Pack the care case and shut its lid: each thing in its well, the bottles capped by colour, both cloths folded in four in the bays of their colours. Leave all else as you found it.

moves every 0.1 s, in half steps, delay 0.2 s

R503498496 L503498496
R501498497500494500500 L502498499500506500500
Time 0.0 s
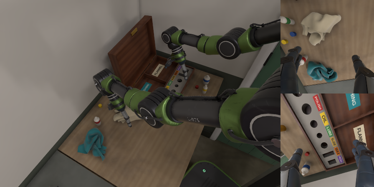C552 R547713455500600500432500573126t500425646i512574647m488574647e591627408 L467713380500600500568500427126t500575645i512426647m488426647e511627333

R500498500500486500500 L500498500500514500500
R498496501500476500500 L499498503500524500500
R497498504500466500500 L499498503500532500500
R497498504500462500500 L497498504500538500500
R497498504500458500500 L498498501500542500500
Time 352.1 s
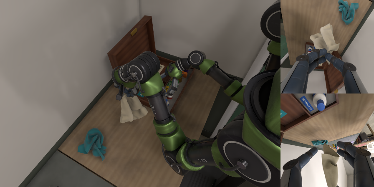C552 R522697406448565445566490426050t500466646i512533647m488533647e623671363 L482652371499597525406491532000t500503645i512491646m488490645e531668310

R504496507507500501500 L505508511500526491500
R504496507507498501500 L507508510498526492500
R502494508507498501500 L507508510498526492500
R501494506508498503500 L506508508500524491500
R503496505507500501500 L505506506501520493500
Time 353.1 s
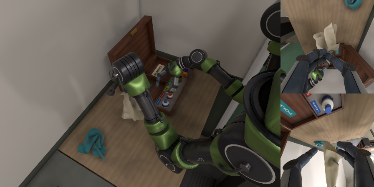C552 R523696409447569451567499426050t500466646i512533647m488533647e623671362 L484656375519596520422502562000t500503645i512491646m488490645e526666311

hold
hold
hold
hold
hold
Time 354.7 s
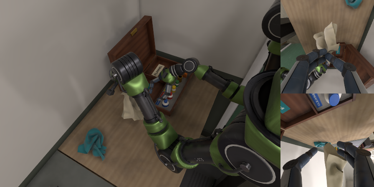C552 R513704404446568450567500426050t500466646i512533647m488533647e624672366 L484656376520596520423502564000t500503645i512491646m488490645e526666311

R490508494
hold
hold
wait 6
R504496498501502497500 L502502486498496501500
R506494499501504493500 L500508473496494502500
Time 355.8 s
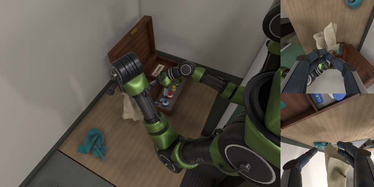C552 R510707402445567450567500426050t500466646i512533647m488533647e623672368 L484656376520596520423502564000t500503645i512491646m488490645e526666311

R510494497504504489500 L500514460495490503500
R513494496504504487500 L497518450496488504500
R513492496505504484500 L497520445496486504500
R513492496505504484500 L496520444494486505500
R512492496505506484500 L498518443493484504500
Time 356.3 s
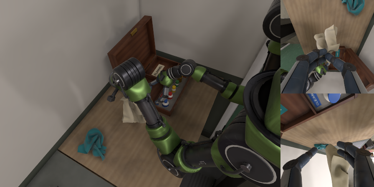C552 R511706402448571453565497424050t500466646i512533647m488533647e624672368 L484659369517597519419503559000t500503645i512491646m488490645e528668307

R512492496505506484500 L498518443493484504500
R513492496507504483500 L498518443493486504500
R513490496507504483500 L499520445493486504500
R513492496507504483500 L496520444493486504500
R513490498505506484500 L497520445493486504500
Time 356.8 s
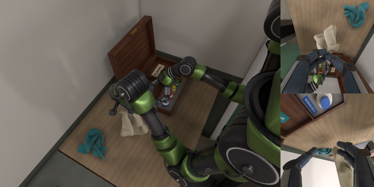C552 R514705402456579458562493422050t500466646i512533647m488533647e624672369 L483663357512598516413503549000t500503645i512491646m488490645e534671300

R513492498505506484500 L499520445493486504500
R513492498505506484500 L500522446494486505500
R513492496505504484500 L503530456492484506500
R513492496505504484500 L504540467489484505500
R513494494506506486500 L506546481487486506500
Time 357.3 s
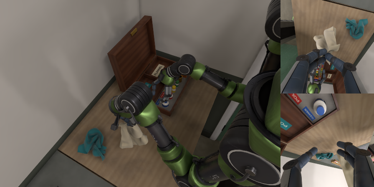C552 R517704402465586463557489419050t500466646i512533647m488533647e623672371 L482668345508599512408502539000t500503645i512491646m488490645e540673293

R508496494506508486500 L508548494487490506500
R507498492507510487500 L513548509489494505500
R504500491507512487500 L517548521493496504500
R504502489506512490500 L519546529495498503500
R502504490507514492500 L521544532496500504500
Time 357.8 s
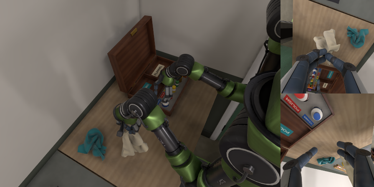C552 R519703401472591469551487415050t500466646i512533647m488533647e621673373 L483678343503600504405501531000t500503645i512491646m488490645e547674287

R503506487507514492500 L521544532496500504500
R503504487507514492500 L521544532496500504500
R503504487506514490500 L519546529
R501504488507514492500 L515548521498500501500
R501504488507514492500 L508548512
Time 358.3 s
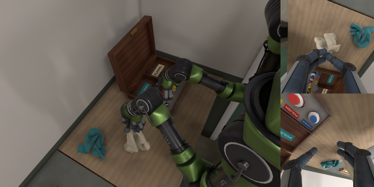C552 R519704398475594477541488410050t500466646i512533647m488533647e621673375 L487688350500600500405500530000t500503645i512491646m488490645e550674285

R501504488507514492500 L502548499500498500500
R501504488507514492500 L494544483500494500500
R501504488507514492500 L487540470500490500500
R503504487506514490500 L483536462500488500500
R503504487506514490500 L483536457501488502500
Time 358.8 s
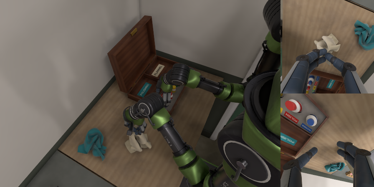C552 R519705397479596483531490406050t500466646i512533647m488533647e619673377 L488698351500600499404500529000t500503645i512491646m488490645e553674282

R503504487507514492500 L480534456501486502500
R500504487509514491500 L481534453500486500500
R503504487509514491500 L479530454500486500500
R501502488506514490500 L480530456498486501500
R501504488504514491500 L484528459499486503500
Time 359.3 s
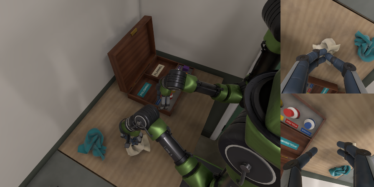C552 R519707394485598491519494402050t500466646i512533647m488533647e615674379 L483707341500600500402500519000t500503645i512491646m488490645e557674278

R500504491505512493500 L486526462499488503500
R503504492504508496500 L490520471501490502500
R502502495503506496500 L492514479500492500500
L496508488
R502498499
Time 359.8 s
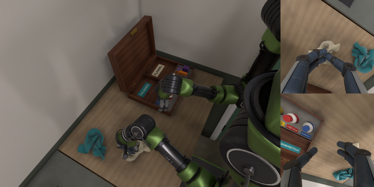C552 R520708392489599497510498401050t500466646i512533647m488533647e611674379 L479713333500600500400500510000t500503645i512491646m488490645e560673276

hold
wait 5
L503498501
hold
hold
hold
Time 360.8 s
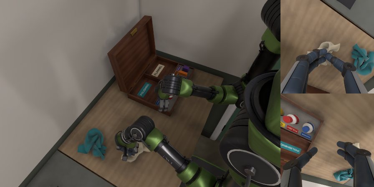C552 R520707392490599497509498400050t500466646i512533647m488533647e610674379 L479713333500600499400500508000t500503645i512491646m488490645e560673276

R497502495502494499500t500496500i500504500m500504500
R490504489503486496500t500488500i500513500m500512500
R483506484503476496500t500481500i500519500m500519500
R479506479503470496500
R478508478503466496500
R477508476503464496500
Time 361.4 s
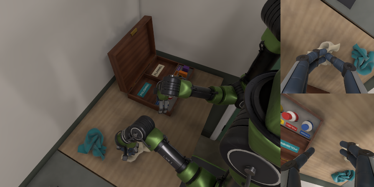C552 R518708391491600497514499401065t500458646i512541647m488540647e609674379 L479713333500600499400500508000t500503645i512491646m488490645e560673276

R477508476503464496500
R476508474503466496500
R477508476503466496500i500501500
R477510476503466496500
R478508478503468496500
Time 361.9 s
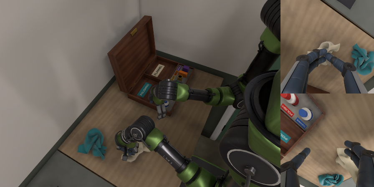C552 R513710386496600498541500409089t500446646i512552647m488552647e606674379 L479713333500600499400500508000t500503645i512491646m488490645e560673276

R481506480503472496500
R486504485501478497500
R491504487502482499500
hold
hold
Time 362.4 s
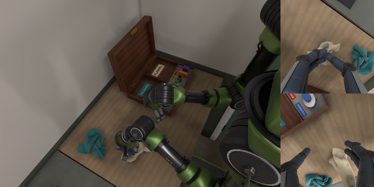C552 R508712381500600499561500421089t500446646i512553647m488552647e602674378 L479713333500600499400500508000t500503645i512491646m488490645e560673276

hold
hold
R500500496500506500500t500508500i500492500m500491500 L501502497504500498500
R497504490500512500500t500512500i500489500m500488500 L500506496507498496500
R496506482500518500500t500512500i500489500m500488500 L499508494511498495500
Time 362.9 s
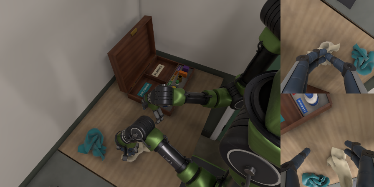C552 R507712380500600500564500423089t500446646i512553647m488552647e602674378 L479713333500600499400500508000t500503645i512491646m488490645e560673276

R494508479500524500500t500512500i500488500m500488500 L496510493513498494500
R494508474500526500500t500512500i500488500m500488500 L496510493513498491500
R494510474500528500500t500512500i500488500m500488500 L498512492515498490500
R492510475500528500500t500503500i500498500m500498500 L498512492515496490500
R492510475500526500500t500510497i500492498m500492498 L497512490515496490500
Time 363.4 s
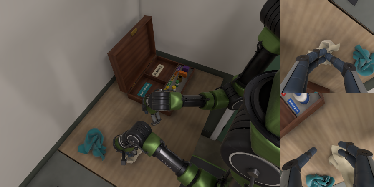C552 R506714376500600500552500414051t500466646i512535647m488533647e599674377 L478716332505600508400505507000t500503645i512491646m488490645e562673276

R492510475500526500500t500502500i500498500m500498500 L497512490515496490500
R494508474500526500500t500510498i500491499m500492499 L498514492516498492500
R494508474499528498500t500499501i500498501m500500501 L498514492516498492500
R494508474500528500500t500505499i500495499m500496499 L498514492514498493500
R495510476500528500500t500496501i500501500m500502500 L498512492513496491500
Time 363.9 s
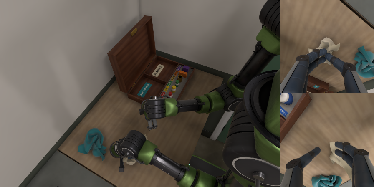C552 R504717371500600500533500406033t500476644i512526646m488525646e593673375 L477719330512597520401511506000t500503645i512491646m488490645e563673277

R493512477500528500500m500502501 L498512492513496491500
R494516479500526500500m500502501 L498512492515496490500
R492520479498526501500 L498512492515498490500
R493526481498526501500 L497512490515498490500
R493528481500528500500 L497512490516498492500
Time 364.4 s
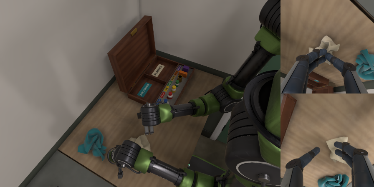C552 R502719365500600500513500401037t500472645i512526646m488527647e587672373 L476721329518593531402518505000t500503645i512491646m488490645e564673278

R494526483500526500500 L498510492514496493500
R495524485500522500500 L499510494513496494500
R495518489500516500500 L500506496509498496500
R496514493500512500500 L501506497507498496500
hold
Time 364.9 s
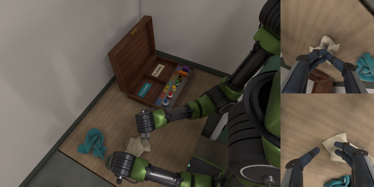C552 R500725362500600500494500400037t500472645i512526646m488527647e581670371 L476724327523588541403523505000t500503644i512491646m488490645e563673280

R501502497
hold
hold
hold
hold
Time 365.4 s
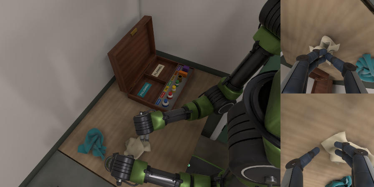C552 R499727361500600500490500401037t500472645i512526646m488527647e579669370 L476725327524587543403525505000t500503644i512491646m488490645e563673281

R497512499500494500500
R492526497500486500500
R492536497
R496536497
R502524499498498501500
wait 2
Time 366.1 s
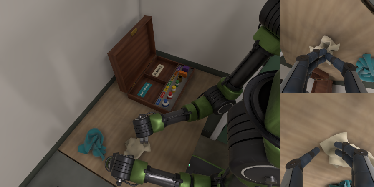C552 R498732360500600500496500400037t500472645i512526646m488527647e578669370 L476725327524587543403525505000t500503644i512491646m488490645e563673281

R503500501
hold
hold
R503504501
R503508501
